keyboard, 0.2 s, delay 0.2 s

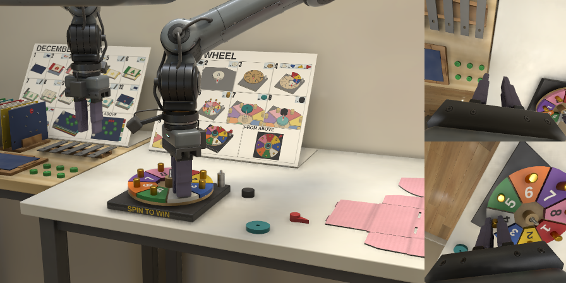R -61 371 1098, 0 100 0, -36 0 93, 13. L -292 309 1372, 0 100 0, 91 0 -41, 29. Base. Camera 421, 0 24 97, 100 1 0

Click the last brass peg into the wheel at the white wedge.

R> a1 r6 s1 x13
